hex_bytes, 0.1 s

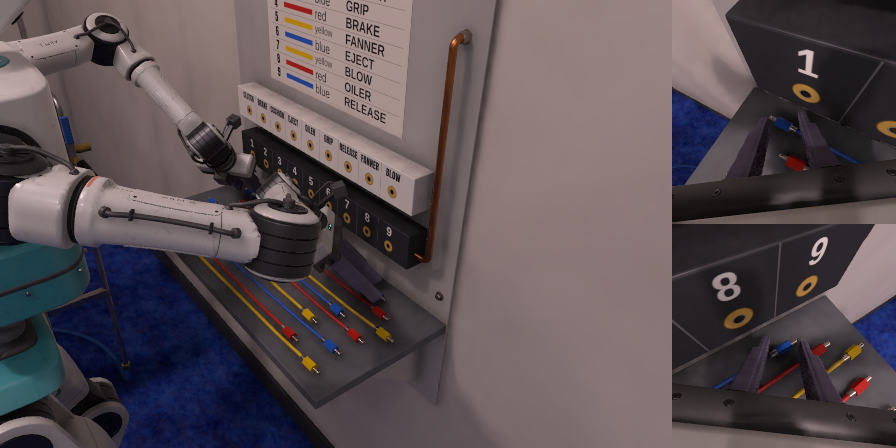R 77 659 840, 67 74 -3, -5 0 -100, 42. L -211 658 1233, 20 74 64, 95 0 -30, 42. Camera 687, 0 53 85, 100 -1 0

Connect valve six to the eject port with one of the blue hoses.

7FB802811800800800AC07FD7FE80F800800800ABF
